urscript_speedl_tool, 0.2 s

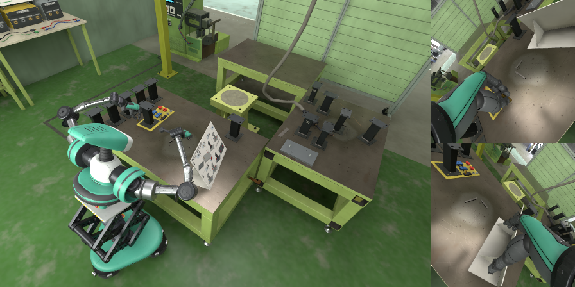R -156 1082 1027, 0 100 0, 25 0 97, 96, tips 15 -12 123, 21 106 124, 4 106 125, -13 107 122, -28 104 102. L -505 1081 1262, 0 100 0, -81 0 -58, 0, tips 15 -41 124, 24 -54 126, 6 -54 125, -10 -42 57, -22 -42 51. Base. Camera 1414, 4 72 69, 100 -6 0

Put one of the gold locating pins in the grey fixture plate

speedl(in_tool([0.000, 0.000, 0.000, 0.00, 0.00, 0.00]), a=5) # right
rq_move(0) # right
set_thumb([0.000, 0.000, 0.000]) # right
set_index([0.000, 0.000, 0.000]) # right
set_middle([0.000, 0.000, 0.000]) # right
set_ring([0.000, 0.000, 0.000]) # right
set_little([0.000, 0.000, 0.000]) # right
speedl(in_tool([0.000, 0.000, 0.000, 0.00, 0.00, 0.00]), a=5) # left
rq_move(255) # left
set_thumb([0.000, 0.000, 0.000]) # left
set_index([0.000, 0.000, 0.000]) # left
set_middle([0.000, 0.000, 0.000]) # left
set_ring([0.000, 0.000, 0.000]) # left
set_little([0.000, 0.000, 0.000]) # left
set_base([0.000, -0.157, 0.00])
